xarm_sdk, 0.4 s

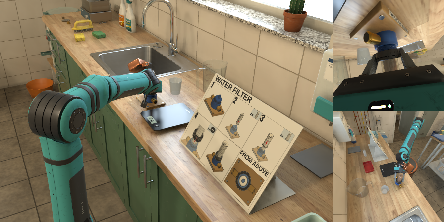R 610 473 63, 45 69 -57, -84 54 0, 58. Base. Camera -93 -766 771, 47 73 -50, 84 -54 0
arm.set_servo_cartesian([610.2, 473.3, 62.8, 179.9, 55.1, -123.0])
arm.set_gripper_position(448)
base.move(0.0, 0.0, 0.0)

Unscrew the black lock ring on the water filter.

arm.set_servo_cartesian([608.0, 472.1, 64.1, 179.9, 55.0, -106.0])
arm.set_gripper_position(371)
